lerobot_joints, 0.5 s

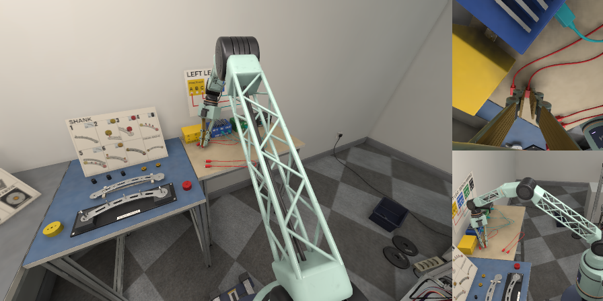R joints 11 54 67 16 76 -139, 923 -73 33, -21 32 -93, -85 -53 0, 13. Torso joints 19. Base. Camera 60 173 614, 73 -34 -59, -42 -91 0
{"j1.pos": 10.6, "j2.pos": 53.7, "j3.pos": 66.7, "j4.pos": 16.5, "j5.pos": 75.9, "j6.pos": -139.2, "grip.pos": 7, "t1.pos": 18.7, "forward.pos": 0.0, "left.pos": 0.0, "turn_left.pos": 0.0}

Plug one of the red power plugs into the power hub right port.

{"j1.pos": 12.7, "j2.pos": 46.9, "j3.pos": 75.5, "j4.pos": 23.2, "j5.pos": 66.7, "j6.pos": -119.6, "grip.pos": 0, "t1.pos": 18.9, "forward.pos": 0.2, "left.pos": 0.0, "turn_left.pos": 0.0}
